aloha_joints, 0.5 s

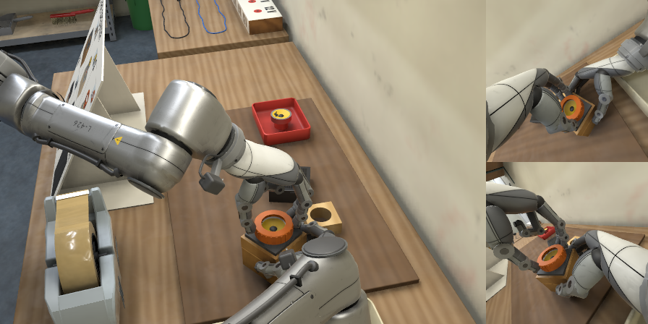R joints 27 2 -28 56 84 -43 -12, 574 107 49, -36 79 -50, 91 41 0, 66, tips 12 10 134, 25 91 136, 7 92 136, -11 92 131. L joints 18 24 -51 100 -3 -70 58, 569 120 101, 0 2 -100, -100 4 0, 51, tips 13 -16 134, 26 -83 136, 6 -82 135, -11 -46 60. Torso joints 941. Base. Camera 340 -431 668, 25 75 -61, 93 -35 -5
[0.309, 0.425, -0.889, 1.740, -0.050, -1.222, 1.018, 0.49, 0.013, -0.016, 0.134, 0.026, -0.083, 0.136, 0.006, -0.082, 0.135, -0.011, -0.046, 0.060, 0.464, 0.043, -0.483, 0.979, 1.474, -0.757, -0.218, 0.63, 0.012, 0.010, 0.134, 0.025, 0.091, 0.136, 0.007, 0.092, 0.136, -0.011, 0.092, 0.131, 0.941, 0.000, 0.000, 0.000]

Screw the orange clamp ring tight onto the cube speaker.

[0.731, 0.788, -1.315, 1.720, 0.962, -0.582, -0.016, 0.35, 0.015, -0.042, 0.129, 0.024, -0.071, 0.134, 0.006, -0.070, 0.132, -0.011, -0.046, 0.060, 0.466, 0.041, -0.481, 0.971, 1.478, -0.759, -0.227, 0.49, 0.015, 0.055, 0.123, 0.024, 0.065, 0.132, 0.007, 0.079, 0.134, -0.011, 0.085, 0.131, 0.941, 0.000, 0.000, 0.000]
